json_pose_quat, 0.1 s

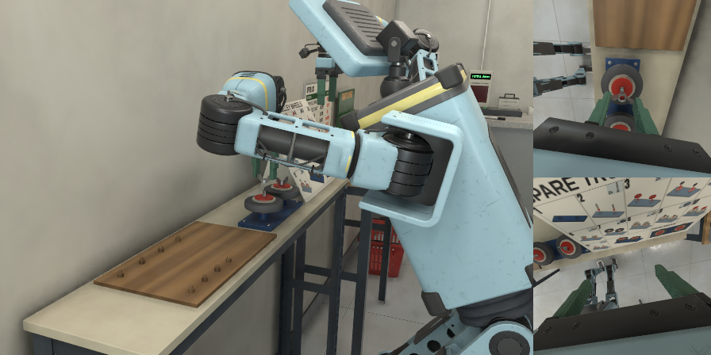R 365 -300 285, 0 0 -100, 0 -100 0, 110. L 424 34 122, 0 0 -100, 98 -18 0, 39. Base. Camera -41 1190 421, 36 -90 -24, -93 -38 2
{"right": {"position": [0.365, -0.300, 0.285], "rotation": [0.000, 1.000, 0.000, 0.000], "gripper": 0.110}, "left": {"position": [0.424, 0.034, 0.122], "rotation": [0.001, 0.768, 0.640, 0.001], "gripper": 0.039}, "base": [0.000, 0.000, 0.000]}

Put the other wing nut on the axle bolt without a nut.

{"left": {"position": [0.424, 0.034, 0.115], "gripper": 0.029}}
